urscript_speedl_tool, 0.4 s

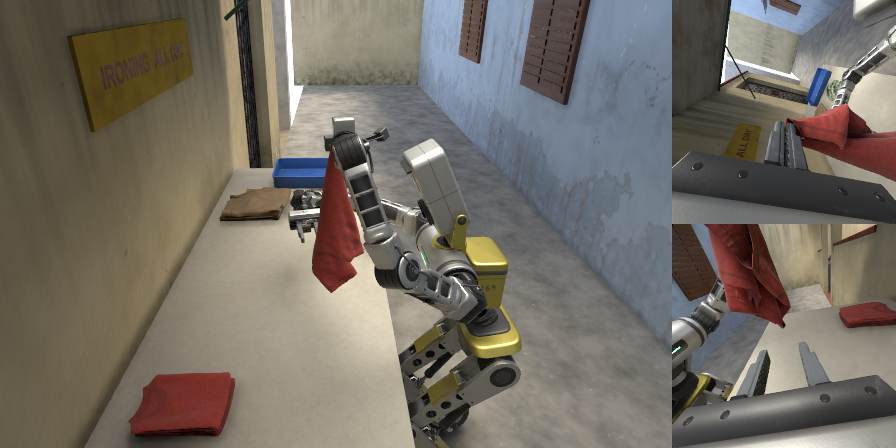R -85 696 1283, 21 21 -95, -98 0 -21, 41. L 9 313 1113, -8 10 99, 4 99 -9, 3. Base. Camera 923, 0 45 89, 100 1 0

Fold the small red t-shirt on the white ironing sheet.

speedl(in_tool([0.045, 0.032, 0.092, 0.37, 0.08, -0.07]), a=5) # right
rq_move(161) # right
speedl(in_tool([0.028, -0.001, 0.011, 0.00, 0.07, 0.00]), a=5) # left
rq_move(243) # left
set_base([0.000, 0.000, 0.000])
